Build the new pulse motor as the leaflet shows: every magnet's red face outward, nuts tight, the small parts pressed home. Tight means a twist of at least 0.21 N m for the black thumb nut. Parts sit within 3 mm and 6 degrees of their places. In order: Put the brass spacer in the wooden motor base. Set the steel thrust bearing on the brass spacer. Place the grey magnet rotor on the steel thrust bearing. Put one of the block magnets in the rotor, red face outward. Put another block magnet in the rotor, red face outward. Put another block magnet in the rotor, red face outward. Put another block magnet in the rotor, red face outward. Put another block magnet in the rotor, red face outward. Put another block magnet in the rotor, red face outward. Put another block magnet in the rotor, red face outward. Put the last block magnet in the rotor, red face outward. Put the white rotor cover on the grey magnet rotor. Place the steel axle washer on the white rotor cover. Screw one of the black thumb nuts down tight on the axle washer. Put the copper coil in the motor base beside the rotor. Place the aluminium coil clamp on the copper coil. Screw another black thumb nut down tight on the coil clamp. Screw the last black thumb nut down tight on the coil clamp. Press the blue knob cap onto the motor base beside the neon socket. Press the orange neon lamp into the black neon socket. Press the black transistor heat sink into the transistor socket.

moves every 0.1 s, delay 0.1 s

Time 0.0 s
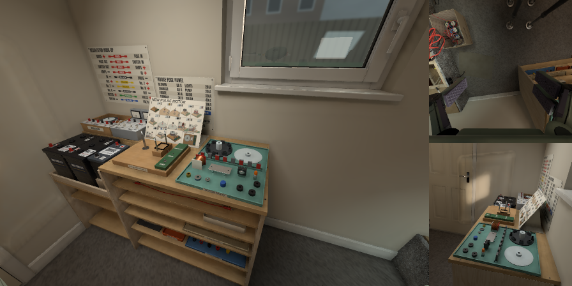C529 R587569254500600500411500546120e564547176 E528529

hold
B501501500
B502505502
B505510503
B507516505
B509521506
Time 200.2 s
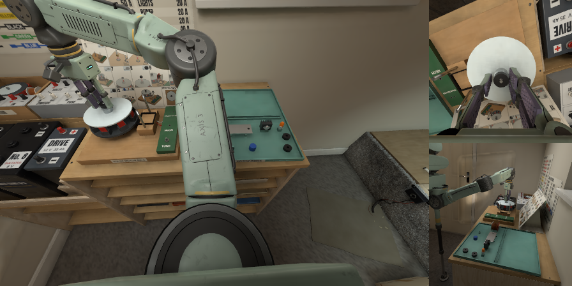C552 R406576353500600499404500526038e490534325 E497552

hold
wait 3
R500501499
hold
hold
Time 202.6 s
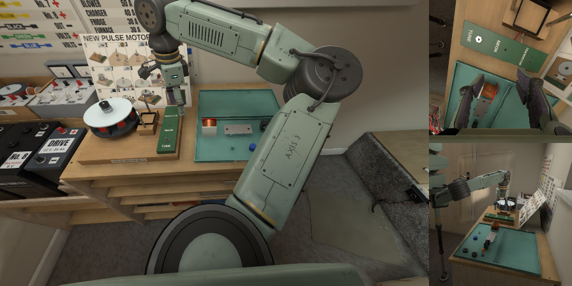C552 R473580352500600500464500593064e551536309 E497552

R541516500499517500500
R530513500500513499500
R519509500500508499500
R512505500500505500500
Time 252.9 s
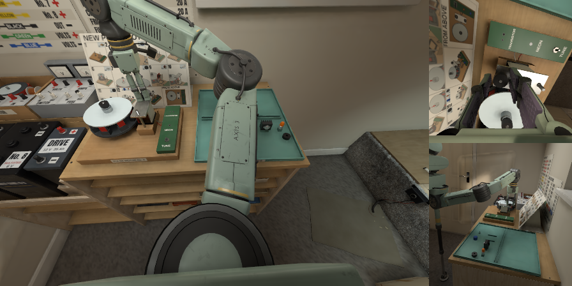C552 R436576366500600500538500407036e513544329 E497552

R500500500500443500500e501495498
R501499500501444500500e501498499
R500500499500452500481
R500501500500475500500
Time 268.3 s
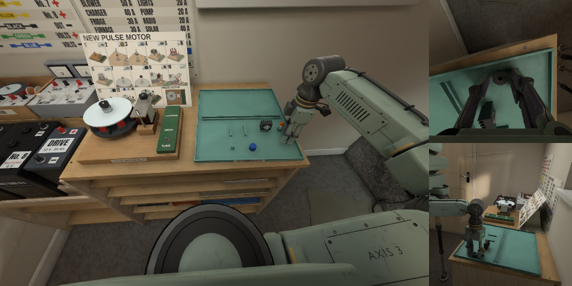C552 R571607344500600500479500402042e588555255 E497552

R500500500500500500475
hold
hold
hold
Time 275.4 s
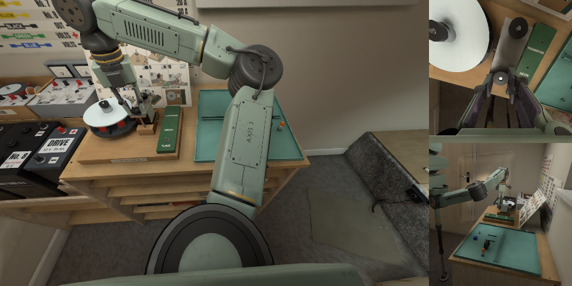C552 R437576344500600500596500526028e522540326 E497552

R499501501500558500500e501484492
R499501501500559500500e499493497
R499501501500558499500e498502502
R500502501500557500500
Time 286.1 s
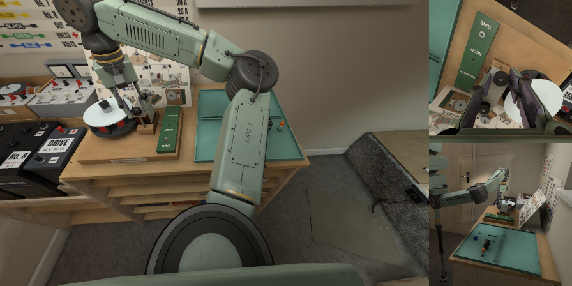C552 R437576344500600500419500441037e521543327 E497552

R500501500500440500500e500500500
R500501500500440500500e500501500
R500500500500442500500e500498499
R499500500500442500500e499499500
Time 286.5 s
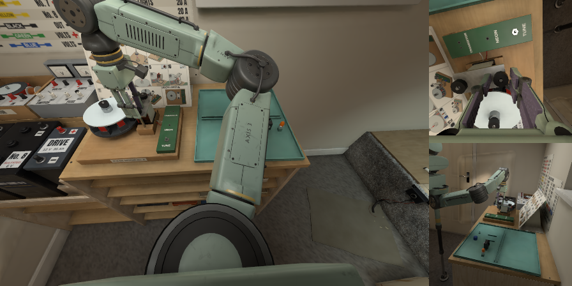C552 R437576344500600500497500400037e521543327 E497552

R499500500500443500500e498503502
R499500500500442500500e499499500
R500500500500442500500e500499500
R501500500500441500500e501498499
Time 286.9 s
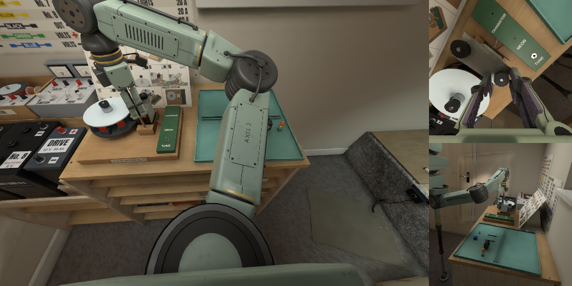C552 R436576344500600500575500433037e521543327 E497552

R500500500500441500500e500503501
R500500500500442500500e500500500
R500500500500442500500e500501500
R500500500500442500500e502497498
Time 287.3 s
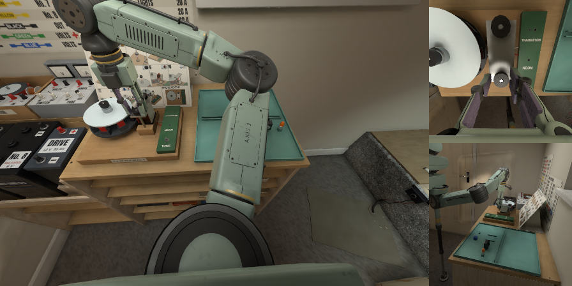C552 R437577344500600500599500516037e521543327 E497552

R500501500500442500500e501503501
R501500500500441500500e499510504
R500500500500450500480
R500500500500474500500
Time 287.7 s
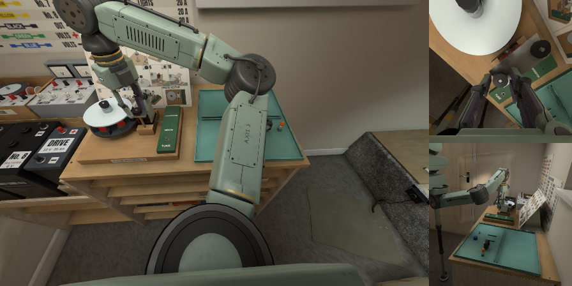C552 R437577344500600500551500586037e520545328 E497552

R500500500500493500500
hold
hold
hold
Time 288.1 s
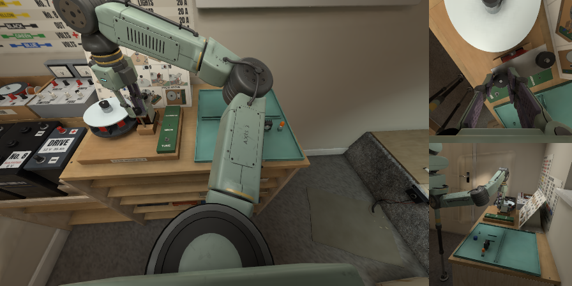C552 R437577344500600500538500592028e520548329 E497552

hold
hold
R501500501500510500500
R501500500500532500500e503489496
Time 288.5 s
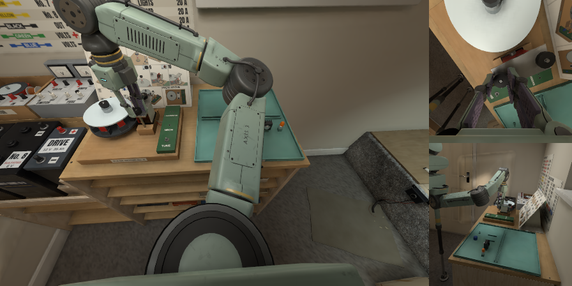C552 R437577344500600500540500592027e520548329 E497552

R500500500500551500500e505482493
R500500500500559500500
R500500500500560500500e503480491
R500500500500560500500
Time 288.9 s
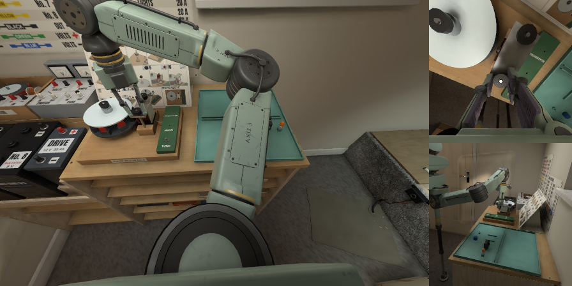C552 R437577344500600500591500541027e521542327 E497552

R500499500500559500500e502479490
R500499500500559500500e500489495
R500499500500559500500
R500499500500559500500e499501501
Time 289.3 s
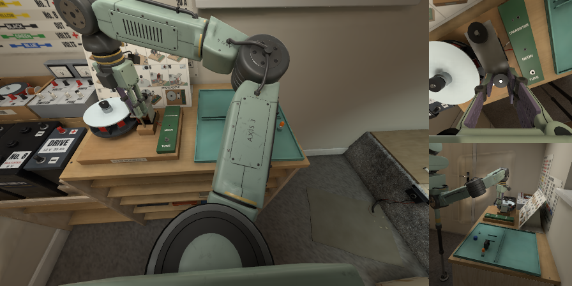C552 R437577345500600500589500454027e523535323 E497552

R500499501500558500500
R499499501500559500500e498501501
R499499501500559500500e498501501
R499499501500558500500e499501501
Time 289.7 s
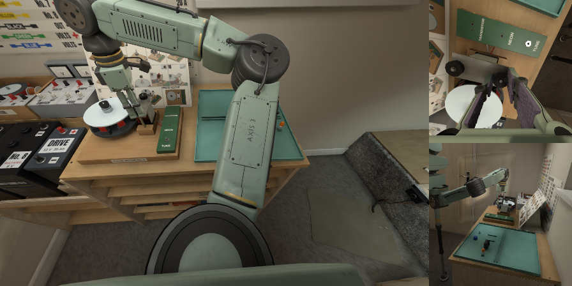C552 R437577345500600500520500402027e523535323 E497552

R499500501500558500500
R499500502500559501500e500499499
R499500502501560501500e500504502
R499500502501558500500e500502501
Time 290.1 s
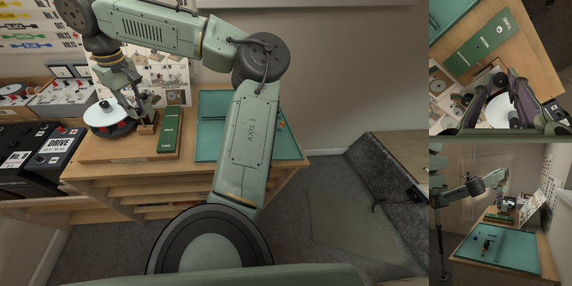C552 R437577344501600500438500422027e523534323 E497552

R499500502501559500500e500500500
R499500502501558500500e501498498
R499500503501558500500e501501500
R499500503501559500500
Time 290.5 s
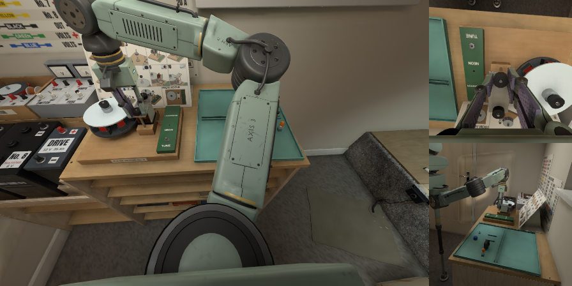C552 R437577344500600499400500498027e523534323 E497552

R499500503501559500500e500500500
R500500503501558500500e500500500
R500500503501558500500e499501501
R500500502501559499500
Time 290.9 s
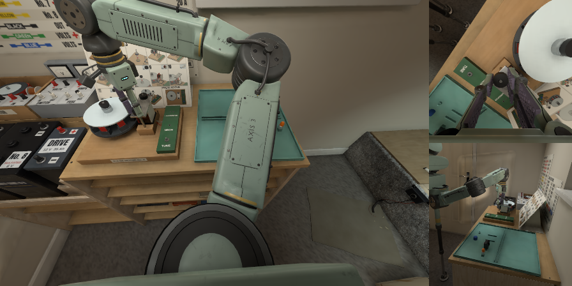C552 R437577344500600499435500576027e523534323 E497552

R500500502501550499500
R500500502500526500500
hold
hold
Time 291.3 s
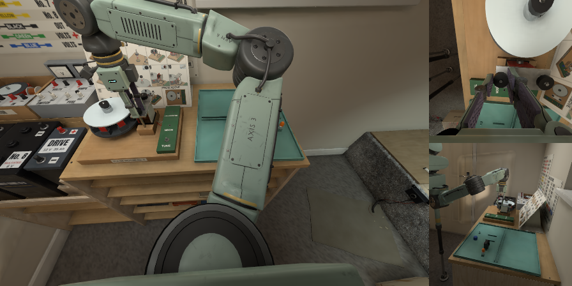C552 R437577344500600500487500599027e523532322 E497552

R500500500
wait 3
R500500500500500500515
R500500500500500500509
hold
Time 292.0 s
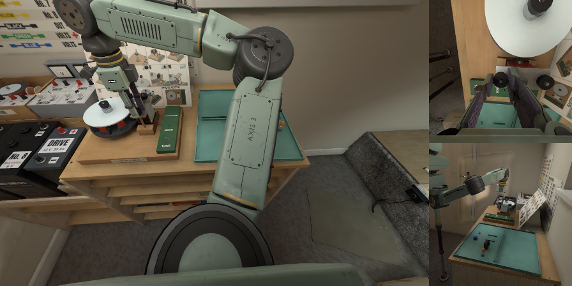C552 R437577344500600500487500599029e523532322 E497552

hold
hold
R500500501500485500500
R501500501500461500500
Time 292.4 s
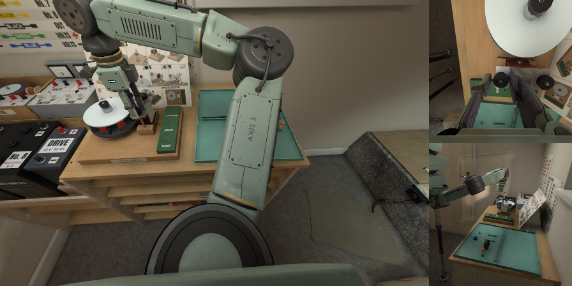C552 R437577344500600500484500599036e523532322 E497552

R501500501501446500500e499518509
R500500501501441500500
R500500500500441499500e496518509
R500500500500443499500
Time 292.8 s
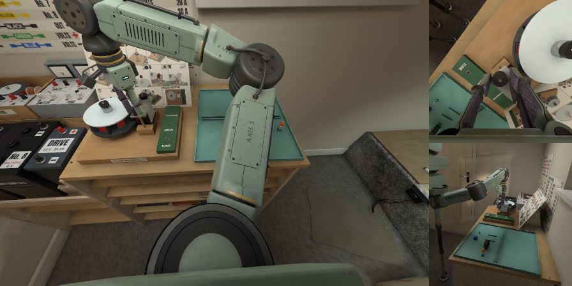C552 R437577344500600500418499557036e522539325 E497552

R500500500500442500500e498507503
R500501500500442500500e499500500
R500500501500442500500e500497499
R500500500500442500500e499499500
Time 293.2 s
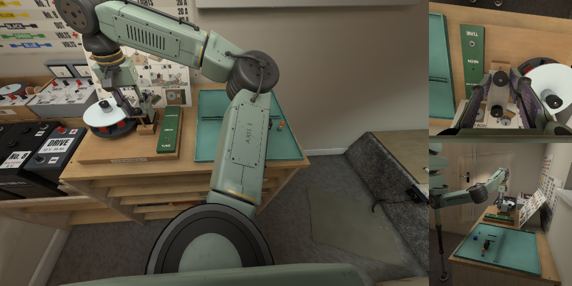C552 R437577345500600500403500474036e521543327 E497552

R501500500500441500500e499502501
R500500500500440500500e499500500
R499500501500442500500e499499500
R499500500501441500500e499498500
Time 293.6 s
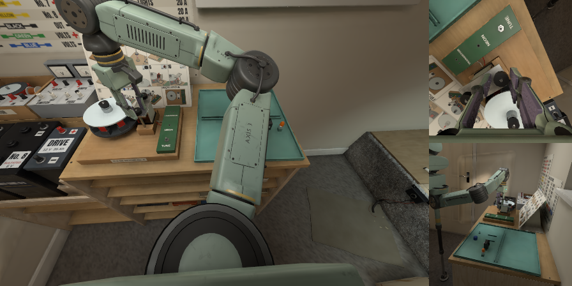C552 R437577345500600500459500409036e521543327 E497552

R500501500500441500500e499504502
R500501500500441500500e500500500
R500500500500441500500e500500500
R500499499501441500500e501496498
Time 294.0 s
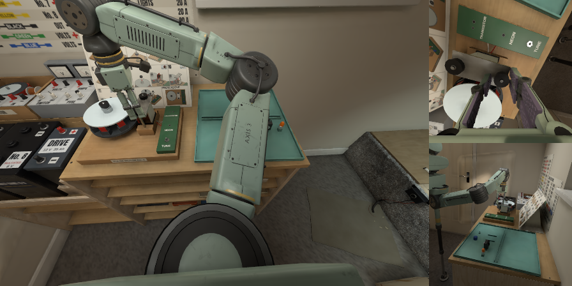C552 R437577345500600500545500411036e521544327 E497552

R500500500500442500500e499500500
R500500500500442500500e500500500
R500500500500441500500e499501501
R500499500500442500500e500497499
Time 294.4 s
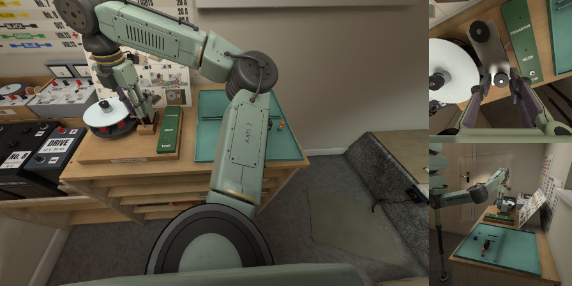C552 R437577345500600500598500479036e521543327 E497552

R500500500500442500500e500500500
R501500500500442500500e501501500
R500500499500441500500e501501500
R500500499500442500481e499506502
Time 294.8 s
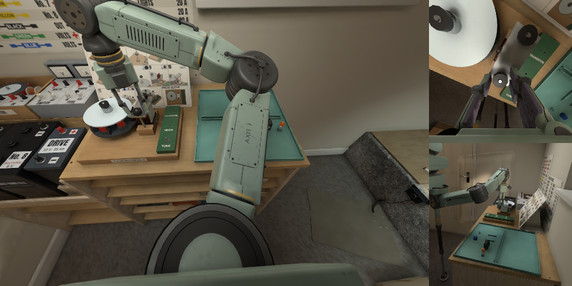C552 R437577345500600500578500562036e521543327 E497552

R500500500500457500500
R500500501500480500500
hold
R501500500
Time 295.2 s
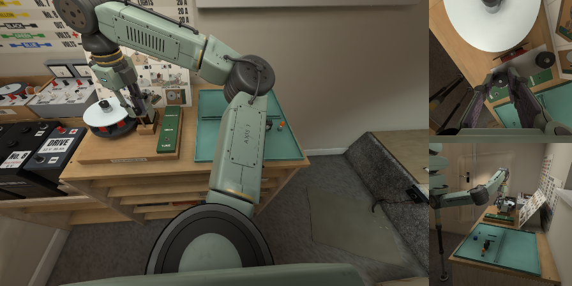C552 R437577344500600500538500592028e520546328 E497552

hold
hold
R501500500500516500500e502492497
R500500500500540500500
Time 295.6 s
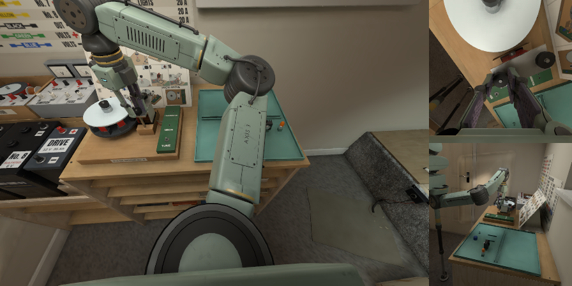C552 R437577344500600500541500591028e520546328 E497552

R500500500500555500500e504484493
R500500500500558500500e504481491
R500501500500559500500
R500501500500559500500e503480490
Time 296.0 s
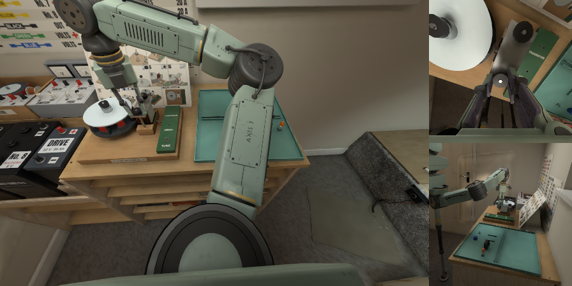C552 R437577345500600500594500534028e522539326 E497552

R500501500500559500500e502490495
R500501500500560500500
R500501500500559500500e500500500
R500501501500558500500e500500500
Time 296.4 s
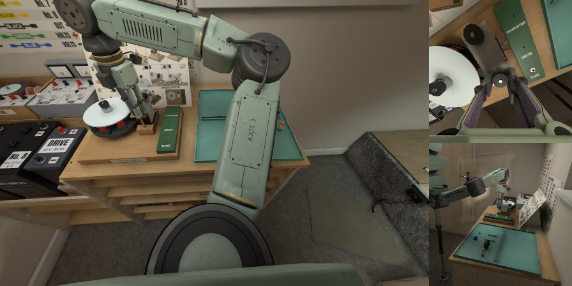C552 R437577344500600500586500448028e523534323 E497552

R499501501500558500500e499503502
R499501501500559500500e499503502
R499500501500559500500e499501501
R499500501500560500500e500500500
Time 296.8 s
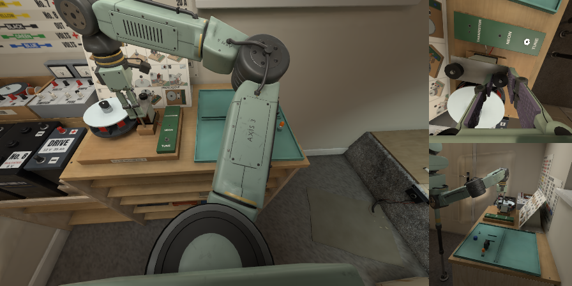C552 R437577344500600500515500401028e523535323 E497552

R499500501500559500500e500499499
R499500502500559500500e499502501
R499500502500560500500
R498500502501559500500e499501501
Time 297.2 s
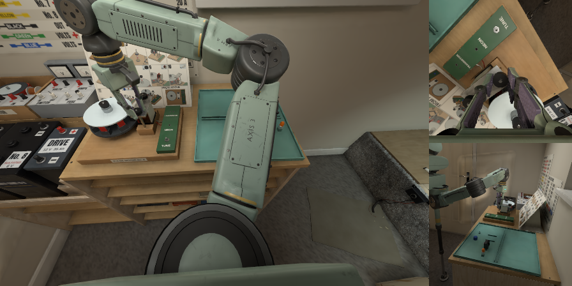C552 R437577344501600499432500427028e523535323 E497552

R499500502501558500500
R499500502501558500500e500502501
R499500501501559500500
R499501501501559500500e500500500
